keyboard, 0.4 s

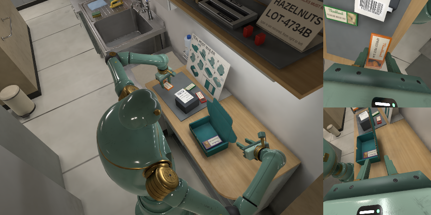R 247 1023 556, -36 57 74, 92 8 39, 40. L -140 1085 1082, 0 100 0, -78 1 -63, 49. Base. Camera 1212, -12 77 63, 99 16 0

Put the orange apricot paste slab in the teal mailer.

L> d65 r1 s79 q30 x11
